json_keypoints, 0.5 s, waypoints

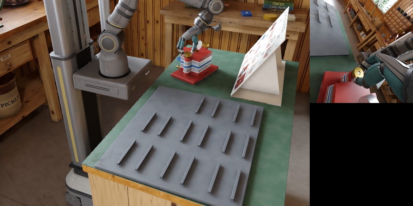R 396 47 123, 0 -1 -100, -84 -55 0, 22, tips 10 23 104, 18 58 105, 3 56 105. Base. Camera 728 -1112 657, -32 77 -55, 92 38 -1
{"arm": {"points": [396.0, 48.1, 243.1, 413.3, 58.8, 123.0, 378.3, 35.9, 123.2], "thumb": [10.1, 22.5, 103.7], "index": [17.6, 57.9, 105.1], "middle": [3.2, 56.0, 104.6]}, "base": [0.0, 0.0, 0.000]}

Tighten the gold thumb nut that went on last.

{"arm": {"points": [395.9, 48.1, 243.0, 415.1, 59.6, 122.9, 376.3, 35.1, 123.1], "thumb": [10.2, 21.0, 103.7], "index": [17.8, 60.4, 105.3], "middle": [3.2, 57.7, 104.8]}}
